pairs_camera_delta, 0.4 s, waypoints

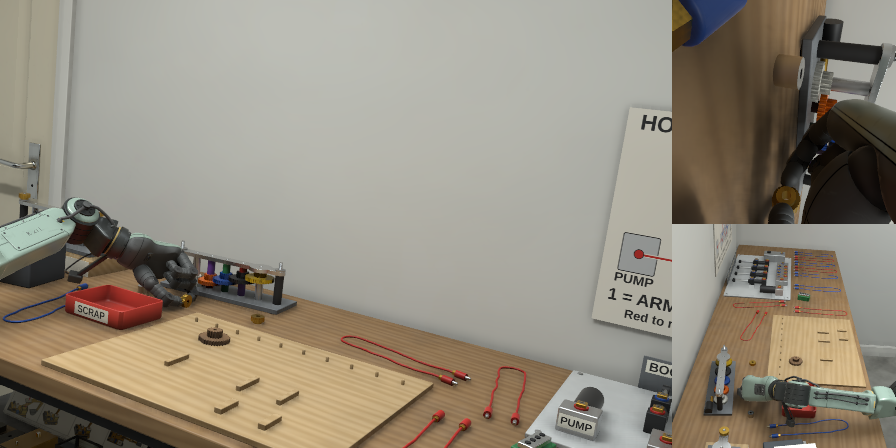R -289 154 1476, 68 69 -26, 44 -10 89, 9, tips 22 36 129, 25 74 131, 8 54 76, -14 52 68. Base. Camera 439, 12 -98 -17

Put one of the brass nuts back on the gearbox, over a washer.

position x=+0 y=+1 z=+0 rotation rx=+0.0 ry=+0.0 rz=+0.1 grip=+1 thumb thumb_x=+0 thumb_y=-1 thumb_z=+0 index index_x=+0 index_y=+1 index_z=+0 middle middle_x=+0 middle_y=-1 middle_z=+1 ring ring_x=+0 ring_y=+0 ring_z=+0 | base forward=+0 left=+0 turn_left=+0.0
